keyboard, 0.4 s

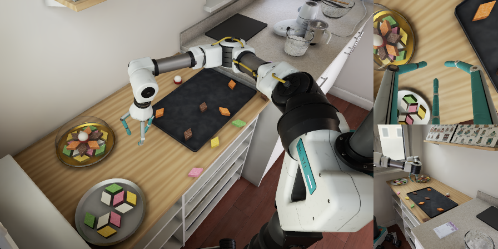R -200 830 685, -22 97 7, 95 23 -20, 56, tips 0 -34 200, 30 17 200, -29 18 200. Base. Camera 915, 0 74 67, 100 0 0

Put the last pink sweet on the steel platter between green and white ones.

B 22 18 -4.4
